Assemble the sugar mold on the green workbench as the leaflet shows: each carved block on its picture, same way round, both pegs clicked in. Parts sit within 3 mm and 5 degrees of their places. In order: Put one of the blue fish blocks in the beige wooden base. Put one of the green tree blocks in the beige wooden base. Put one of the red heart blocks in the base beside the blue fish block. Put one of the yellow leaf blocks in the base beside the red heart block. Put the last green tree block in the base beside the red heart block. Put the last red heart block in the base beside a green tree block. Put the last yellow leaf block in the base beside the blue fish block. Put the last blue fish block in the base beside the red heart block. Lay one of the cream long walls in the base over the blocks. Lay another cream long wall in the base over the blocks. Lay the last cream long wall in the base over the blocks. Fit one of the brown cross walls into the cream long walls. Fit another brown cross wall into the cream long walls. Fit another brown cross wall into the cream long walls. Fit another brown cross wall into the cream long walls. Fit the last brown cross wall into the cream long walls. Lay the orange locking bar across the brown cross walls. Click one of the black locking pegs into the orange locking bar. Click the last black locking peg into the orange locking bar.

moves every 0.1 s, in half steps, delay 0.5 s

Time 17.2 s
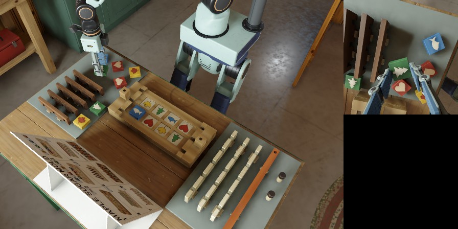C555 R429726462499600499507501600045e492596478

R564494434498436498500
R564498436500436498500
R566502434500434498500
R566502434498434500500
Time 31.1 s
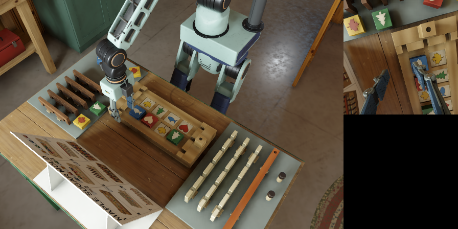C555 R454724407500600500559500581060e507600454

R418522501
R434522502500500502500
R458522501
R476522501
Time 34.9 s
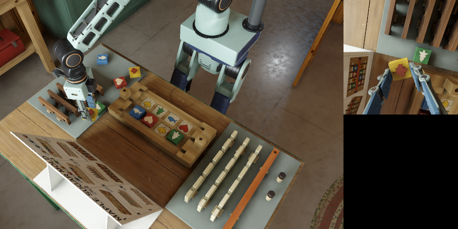C555 R426724406499600500513501599045e488613454

R556494494500434500500e511480520
R558494494500432498500
R556496494500434498500
R556498492500434500500
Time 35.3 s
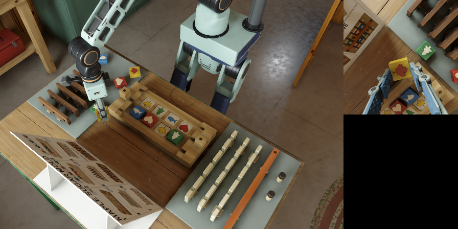C555 R440720404500600500457500590045e493606458

R556500492500436500500
R558500492500434498500
R556502494500434498500
R556504492500434500500
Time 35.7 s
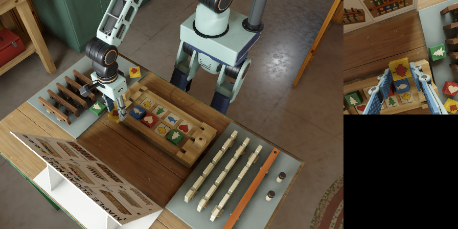C555 R453719403500600499418500558045e496601462

R558506492500434500500
R558510492500434500500
R556512494500434498500
R556516494500434498500
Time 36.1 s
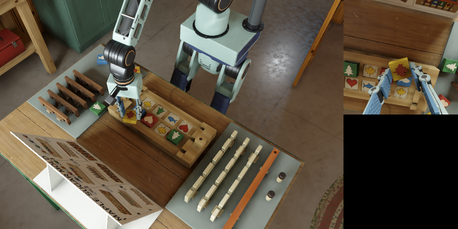C555 R465719401500600499401500511045e499598464

R552522494500440500500
R546526493500448500500
R536530495500460500500
R522532497500474500500
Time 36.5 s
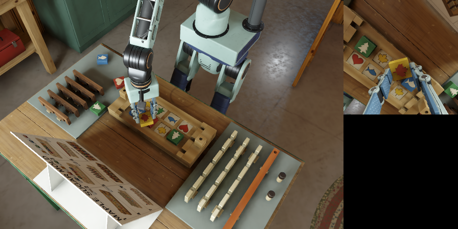C555 R478721399499600499408499461045e501597465

R512526498500486500500
hold
hold
hold
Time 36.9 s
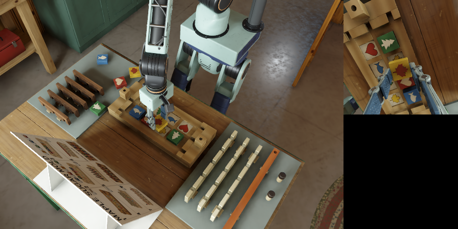C555 R489726398499600500433500426045e501598463

hold
R498508500500498500500
R498514502
R498514500
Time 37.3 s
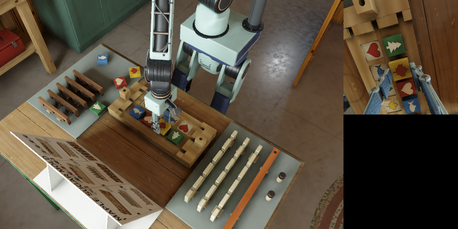C555 R491730397499600500440499420045e499600461

R500512500
R500510500
R500508500
hold
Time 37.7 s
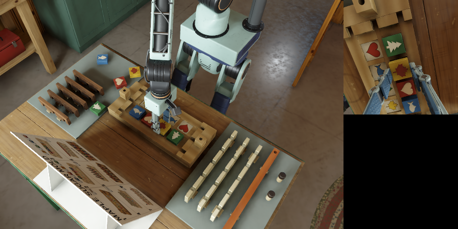C555 R491731398499600500441499420045e499600461

hold
hold
R500500500500500500515
hold
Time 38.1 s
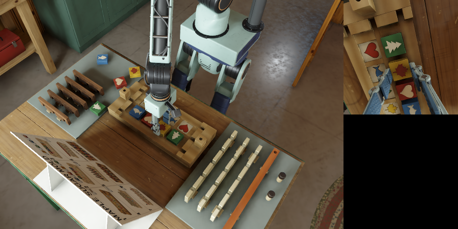C555 R491734398499600500441499420045e498601459

hold
hold
hold
hold
R500494502
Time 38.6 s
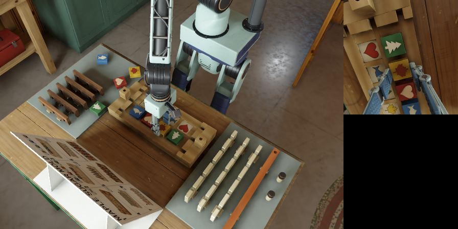C555 R491734397499600500441499420049e498601459

R500484502
R490474504
R476466509
R453466519
R429470528
R413482535
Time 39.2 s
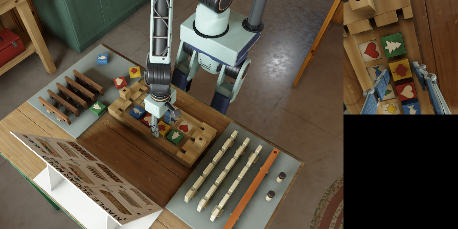C555 R491733398499600500441499420060e498601459

R409490537
R409496537
R407500537500500500500
R407504537
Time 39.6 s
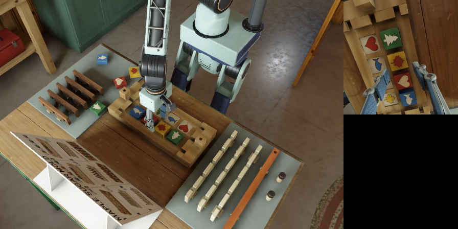C555 R485727400499600499441499420060e498598465

R405506539
R409512537
R409516535e455530523
R417518533
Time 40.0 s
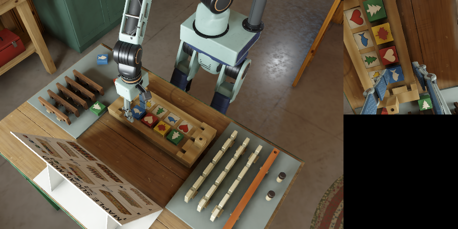C555 R465724408499600500441499420060e492599472

R427520530
R447524522
R466526513
R480520507
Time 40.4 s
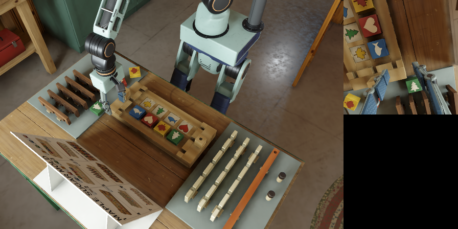C555 R445725416500600500441500420060e483604476

hold
hold
hold
hold
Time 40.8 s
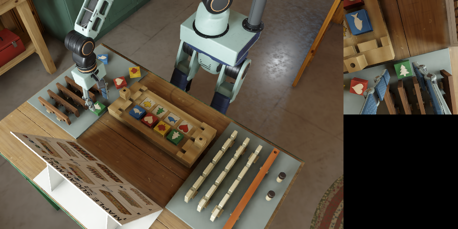C555 R429730422500600500441500420060e475610479

R498512502
R496526504
R498532504
R500530500
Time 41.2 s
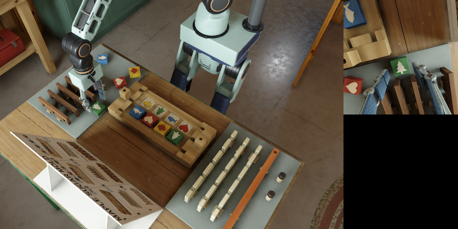C555 R427732423499600500441499420060e473612479

R500518500
hold
hold
hold
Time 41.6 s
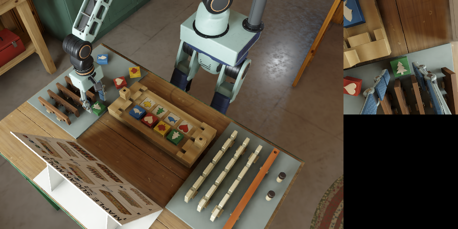C555 R426735424499600500441500420060e472614479

R500500500500500500477
hold
hold
hold
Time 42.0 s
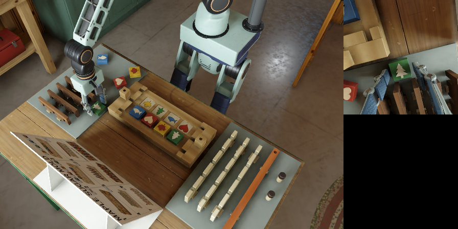C555 R426739424499600500441499420060e471616478

hold
hold
R500494500
R500484500
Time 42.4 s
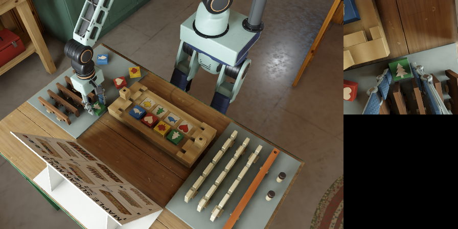C555 R426739424499600500441499420046e471616478

R504468500
R508452500500504500500
R522438499500516500500
R542432495500532498500
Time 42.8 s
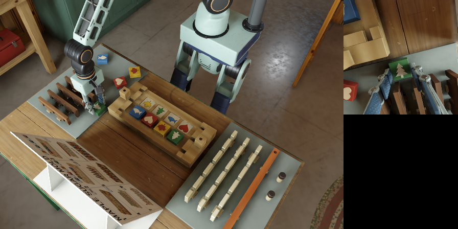C555 R426739424499600500441499420045e471616478

R562438494500546498500
R576452492500556498500
R584468493502560498500
R584482493502562498500
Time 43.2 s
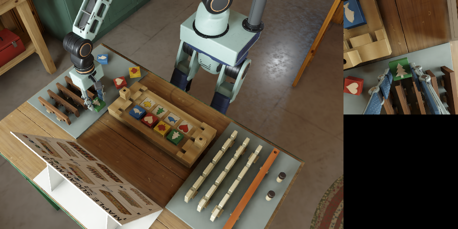C555 R427731424499600500438499421045e474612480

R582492493502562500500
R582500493500560498500
R584506493500562498500
R582510495500562500500
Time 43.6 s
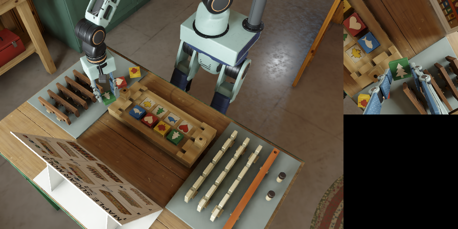C555 R442719423499600499414499449045e486600480

R582516493502562500500
R582524493500562498500
R576532494500556498500
R564536496500548500500
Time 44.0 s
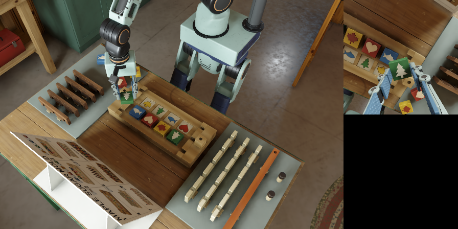C555 R458717421499600499401499487045e499593478

R548536496500536500500
R528534497500522500500
R512524498500510500500
R504510500
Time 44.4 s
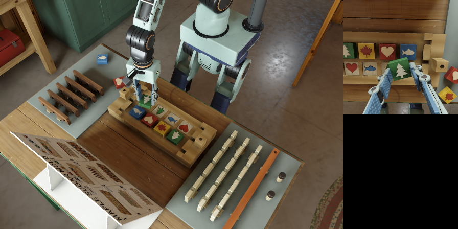C555 R478722419499600499408499539045e508589474

hold
hold
R502508500
R504514502
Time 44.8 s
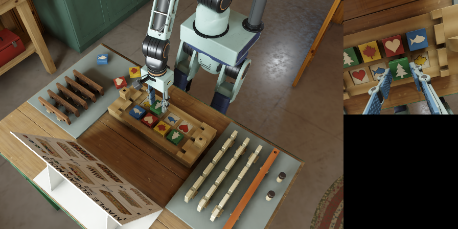C555 R487730419499600500420499559045e511590469

R504514502
R502512500
R500510500
R500508500
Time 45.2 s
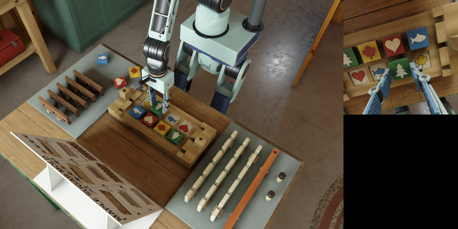C555 R488730419499600500420499560045e511591468

hold
hold
R500502500500500500515
hold
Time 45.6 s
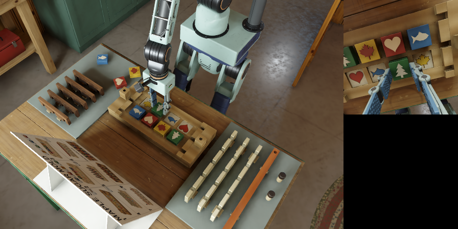C555 R488733419499600500420499560045e510592466

hold
hold
R500498498
R500488498
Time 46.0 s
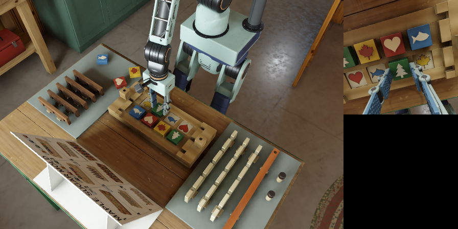C555 R488734419499600500420499560045e510592466

R498478500
R492464508500502500500
R481452517500506498500
R465450533500514498500
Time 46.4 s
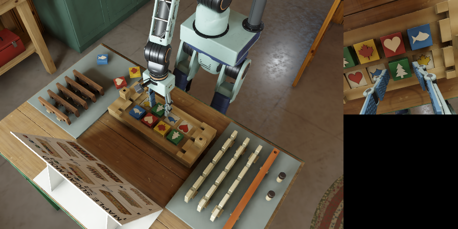C555 R488734419499600500420499560060e510592465

R446454548500520500500
R436464558500522500500
R430474562500524500500
R428486564502526500500
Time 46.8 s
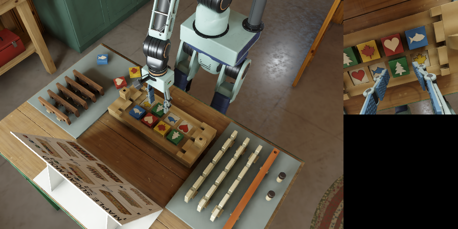C555 R487728420499600500420499561060e511590469

R428494566502526500500
R428502566500526500500
R428510566500526500500
R430522562500524500500
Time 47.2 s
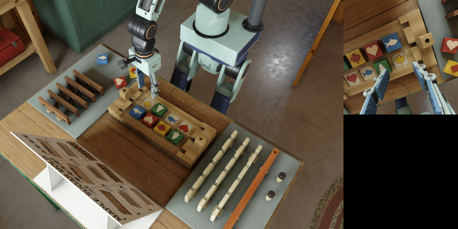C555 R475719431499600499430500572060e514586478

R436532558502522500500
R451544544502518502500
R469550529500512502500
R484546513500506502500e464520497
